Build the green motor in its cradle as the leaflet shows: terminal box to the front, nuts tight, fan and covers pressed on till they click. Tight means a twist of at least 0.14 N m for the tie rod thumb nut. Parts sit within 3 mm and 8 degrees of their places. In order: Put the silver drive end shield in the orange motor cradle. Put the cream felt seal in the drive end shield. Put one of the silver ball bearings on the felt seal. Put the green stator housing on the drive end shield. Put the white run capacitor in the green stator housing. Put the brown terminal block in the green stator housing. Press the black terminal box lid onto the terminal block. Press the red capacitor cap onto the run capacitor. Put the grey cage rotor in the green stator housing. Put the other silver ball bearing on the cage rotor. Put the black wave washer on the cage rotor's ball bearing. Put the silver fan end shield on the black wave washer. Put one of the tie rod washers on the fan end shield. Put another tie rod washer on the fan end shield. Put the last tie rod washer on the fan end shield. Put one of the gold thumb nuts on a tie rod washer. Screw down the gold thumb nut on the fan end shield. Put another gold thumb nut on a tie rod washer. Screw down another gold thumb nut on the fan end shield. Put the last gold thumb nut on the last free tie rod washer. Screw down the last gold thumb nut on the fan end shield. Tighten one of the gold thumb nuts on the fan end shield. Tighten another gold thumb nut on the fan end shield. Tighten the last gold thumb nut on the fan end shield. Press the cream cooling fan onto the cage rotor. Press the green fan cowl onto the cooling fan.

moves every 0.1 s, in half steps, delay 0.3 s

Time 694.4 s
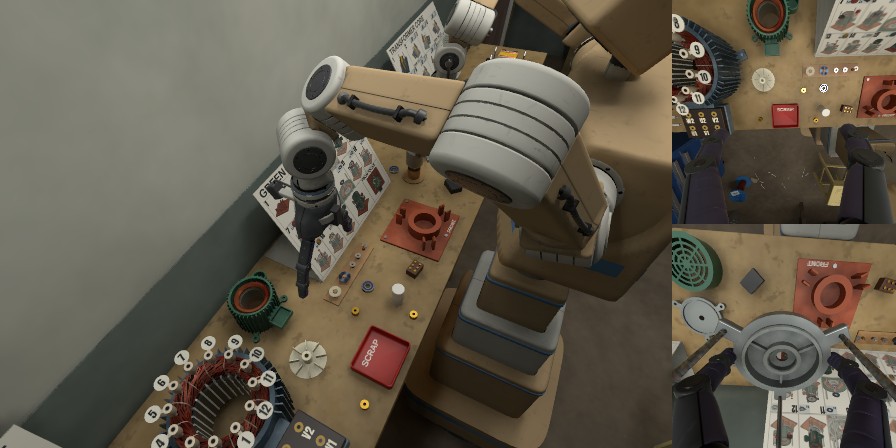C550 R546663453489599505452499412104t500437646i500558647e582574491 L485634345501600500549500587126t500575646i500426647e530550311

R501512450498502500500e477510458
R501516450
R501520450
R499522452
R497526456
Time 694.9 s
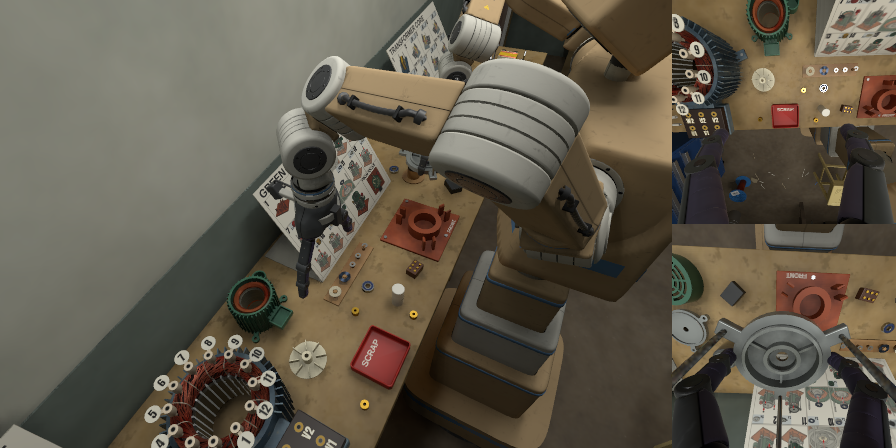C550 R546667440489599506451500413104t500437646i500558647e576576479 L485634345501600500549500587126t500575646i500426647e530551311

R497530458
R499532462
R501534468
R502536476
R504540484e482548486
